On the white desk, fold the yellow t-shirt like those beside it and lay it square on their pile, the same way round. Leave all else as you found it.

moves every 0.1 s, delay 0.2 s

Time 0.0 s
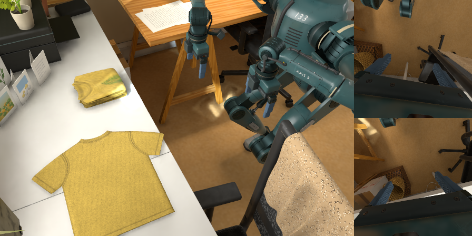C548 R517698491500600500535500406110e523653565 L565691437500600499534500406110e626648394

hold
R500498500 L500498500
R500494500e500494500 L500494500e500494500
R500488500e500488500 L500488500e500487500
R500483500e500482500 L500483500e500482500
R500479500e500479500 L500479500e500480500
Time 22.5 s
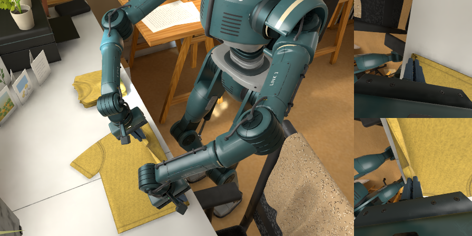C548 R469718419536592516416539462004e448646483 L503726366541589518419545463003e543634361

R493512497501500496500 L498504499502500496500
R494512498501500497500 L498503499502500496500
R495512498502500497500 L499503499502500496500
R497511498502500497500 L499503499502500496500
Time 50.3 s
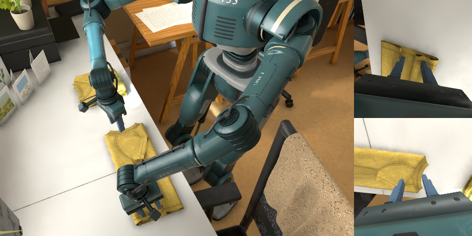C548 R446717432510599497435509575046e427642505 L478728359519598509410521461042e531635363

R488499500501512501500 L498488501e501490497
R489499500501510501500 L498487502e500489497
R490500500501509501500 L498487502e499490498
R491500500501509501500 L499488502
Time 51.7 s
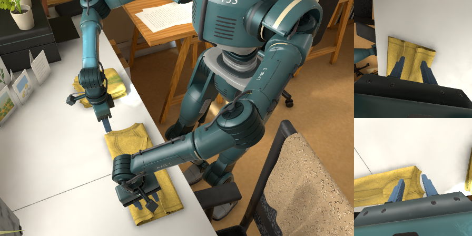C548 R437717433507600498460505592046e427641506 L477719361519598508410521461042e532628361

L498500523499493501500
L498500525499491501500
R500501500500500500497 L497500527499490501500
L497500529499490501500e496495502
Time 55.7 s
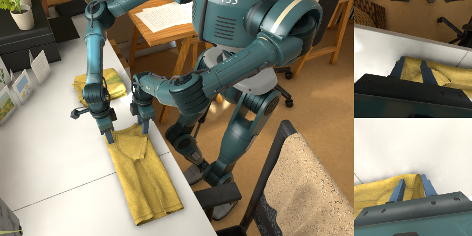C548 R437731430507600498460505592043e431648502 L466730442491599490541495409042e506638393

R500502501 L500502499500500500508
hold
R500502501
L500502499
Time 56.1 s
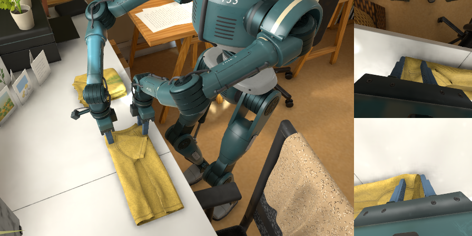C548 R437732430507600497460505592040e431649502 L466731442491599491541495409040e506639393

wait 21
R500502501500500500493 L500502499500500500492
hold
hold
L500502499499500500503
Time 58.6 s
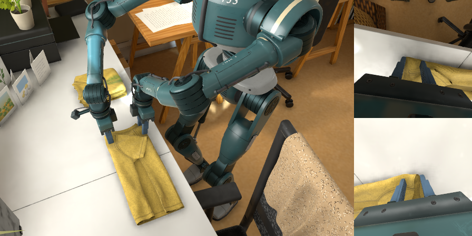C548 R437732430507600497460506592033e431649502 L465731442491599491540495409033e506639393

R500502501501500500494 L500502499499500500495
L500502500500500500490
L501502500500500500496
L501502499500500500504
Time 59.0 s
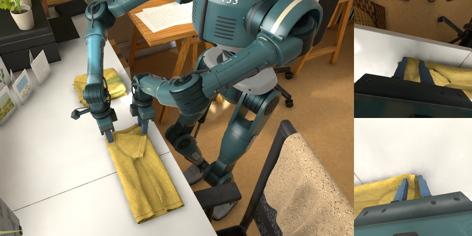C548 R437732430507600497460506592027e431649502 L465731442491599490540495409027e506639393

hold
hold
R500502501500500500494 L500502499500500499490
L500502499500500499490
L500502499500500500490
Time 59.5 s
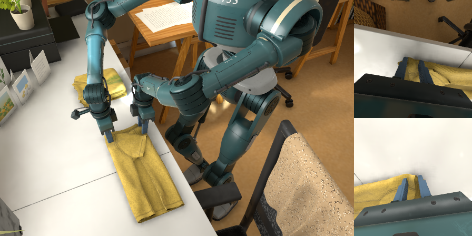C548 R437732430507600497460506592027e431649502 L465731442490599490540495409029e506639393

L500502500500500500503
hold
R499502501501500500494 L501502500500500500490
L501502499500500500490
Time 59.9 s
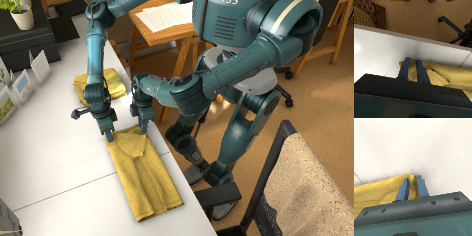C548 R437732430507600496460506592021e431649502 L465731442491599491540495409023e506639393

R500502501 L500502499500500500496
L500502499500500500503
R500502501500500500494 L500502499500500499493
L500502499500500499492
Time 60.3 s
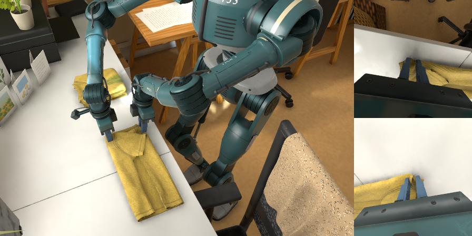C548 R437732430507600497460506592016e431649502 L465731442490599491540495409016e506639393

hold
hold
R500502501501500500495 L501502500500500500495
R500502501501500500495
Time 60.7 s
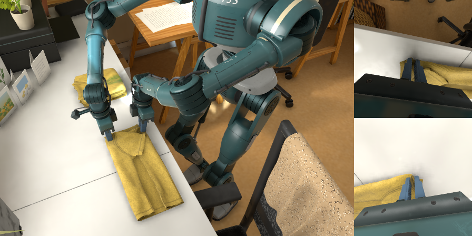C548 R437732430506600497460506592010e431649502 L465731442491599491540495409008e506639393

hold
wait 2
R500502501500500499490
hold
hold
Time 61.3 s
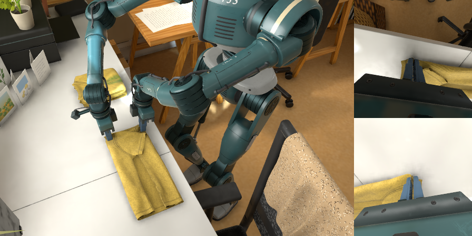C548 R437732430506600497460505592006e431649502 L465731442491599490540495409004e506639393

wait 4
R500500501 L500500501
R499498502501500501500 L500498501
R499495502 L499495502501500500500
R499493503501500500500 L499493503
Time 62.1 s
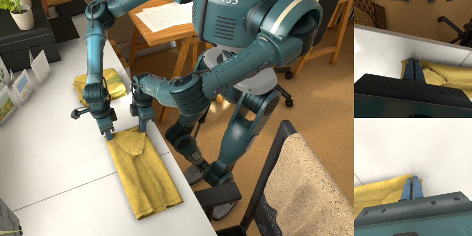C548 R437731431507600497460506592005e431649502 L465731442491599490540495409004e506639393

R498492504501500500500 L499492504501500501500
R497491505501500501500 L498491505501500501500
R496491506502500501500 L497491506502500501500
R496491507503500501500 L496492508
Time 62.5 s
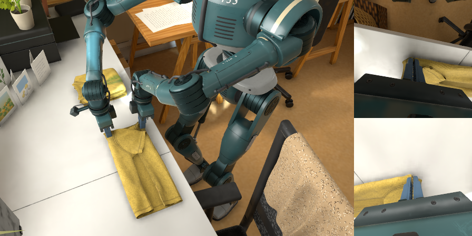C548 R437728432506600498460504592005e430647503 L465728444490599492540497408004e506637392

R496491509503500501500 L495492509502500501500
R495491511503500501500 L495491511503500501500
R494492513503500501500 L494491513504500502500
R493492514503500502500 L493491515504500502500
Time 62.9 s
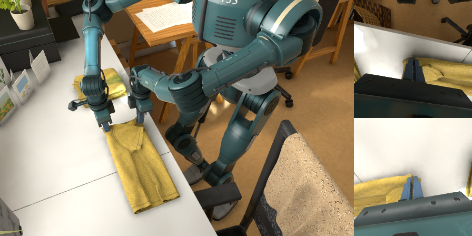C548 R435724436505600502460500592005e429645505 L463724447489599495540500408003e505636393

R492492516504500502500 L492492516503500501500e496497507
R492491517504500501500 L492492518503500501500e495497509
R491492519504500501500 L491492519504500502500e495498510
R491493520503500502500 L490493520504500502500
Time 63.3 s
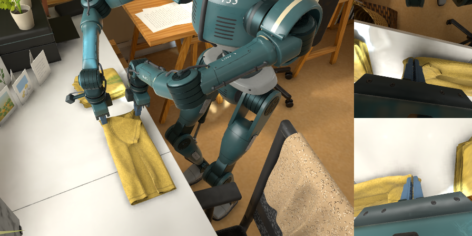C548 R432721442502600507460494592005e427642509 L460721454487599500540505408003e504635395

R490493521503500502500 L490493520503500502500
R490494522504500501500 L490494521503500502500
R490495522504500501500 L490495522503500502500
R490495522503500502500 L490495522503500501500e498508514
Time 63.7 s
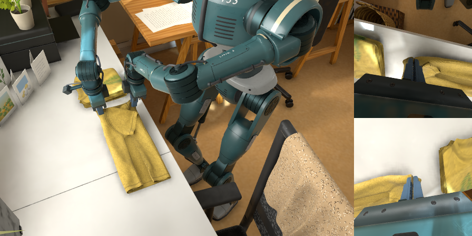C548 R428717451500599511461489591005e426639515 L456717463484599505540511409003e502635400

R490496521503500502500 L490496521503500501500e499512514
R490497520503500501500e499492512 L490497520503500501500e499510514
R491497518503500501500 L491497518502500502500
R492498516 L492498516502500502500
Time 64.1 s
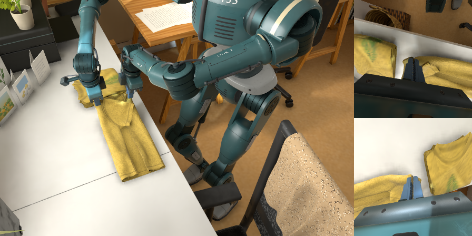C548 R424716460498599516461484591005e426636522 L452715472483598509540516410003e501638406

R494499514502500501500 L494498515502500501500e503516511
R495499511 L495499511e508525509
R497499506 Le507518506
hold
